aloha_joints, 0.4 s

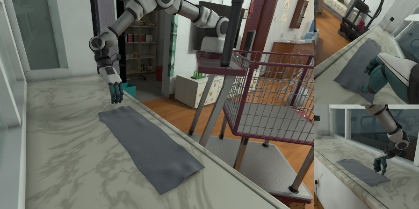R joints -39 69 5 63 -141 -59 61, 718 443 728, -1 0 -100, -72 70 1, 37, tips 15 21 124, 21 72 126, 4 73 125, -13 73 122. Camera 423 1100 1020, 15 -90 -41, -98 -18 4
[-0.678, 1.204, 0.083, 1.092, -2.458, -1.033, 1.068, 0.38, 0.015, 0.021, 0.124, 0.021, 0.072, 0.126, 0.004, 0.073, 0.125, -0.013, 0.073, 0.122]

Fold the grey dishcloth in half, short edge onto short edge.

[-0.679, 1.292, 0.083, 1.049, -2.430, -1.003, 1.031, 0.38, 0.015, 0.022, 0.124, 0.021, 0.073, 0.126, 0.004, 0.073, 0.125, -0.013, 0.073, 0.122]
